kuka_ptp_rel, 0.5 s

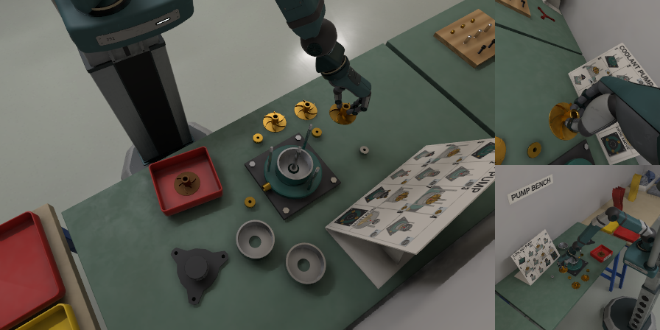R joints -43 50 94 -2 0, 512 447 155, 0 0 -100, 73 68 0, 13, tips 16 31 124, 20 61 126, 4 58 124. Torso joints 810. Base. Camera 841 -34 837, -39 22 -89, 48 88 0

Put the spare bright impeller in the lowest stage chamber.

PTP_REL {A1 8.24, A2 -11.35, A3 10.49, A4 0.69, A5 0.21}
GRIP(0.0)
SET_thumb({thumb_x -0.9, thumb_y -0.1, thumb_z -0.1})
